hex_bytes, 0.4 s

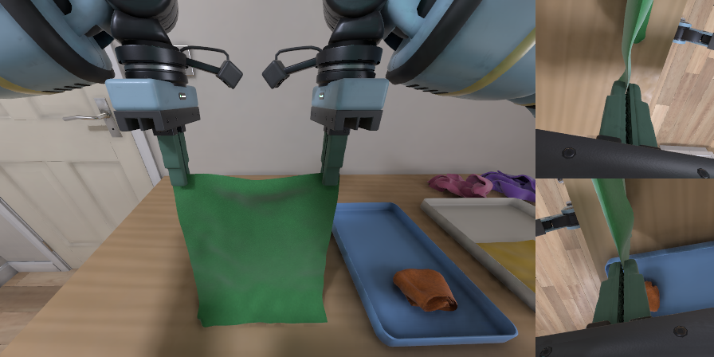R 91 136 227, 0 99 -14, -1 14 99, 2. L -129 136 225, 0 99 -14, 1 -14 -99, 2. Base. Head 0 32. Camera 1177, 0 53 85, 100 0 0

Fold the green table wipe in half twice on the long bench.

7FBA399447E87FE7FEFDF8035B39448107FD800FE2800800800800800
